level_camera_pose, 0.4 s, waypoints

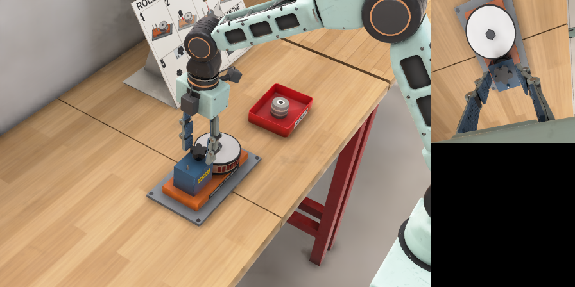R 23 902 969, 0 100 0, 79 0 -61, 54. Base. Camera 1890, 4 67 74, 100 -7 0
R506726492500600500579500439054 B500500500

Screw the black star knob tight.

R506725492500600500598500517054
